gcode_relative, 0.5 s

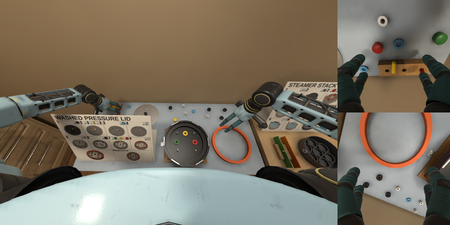R 363 -336 155, 0 0 -100, -48 88 0, 112, tips 19 -66 131, 19 66 131, -19 66 131, -19 -66 131. L 498 376 61, 24 -2 -97, 8 100 0, 98, tips 19 57 131, 19 -57 131, -19 -57 131, -19 57 131. Base. Head 0 60. Camera 120 0 679, 49 0 -87, 0 -100 0

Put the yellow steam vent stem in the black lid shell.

T2 G91 G1 X-0.9 Y0.8 Z-18.4 A0.0 B0.2 C-2.4 S55.7
T2 M100 (thumb) 0.0 -18.9 0.4
T2 M100 (index) 0.0 17.8 0.3
T2 M100 (middle) 0.0 17.7 0.3
T2 M100 (ring) 0.0 -17.7 0.3
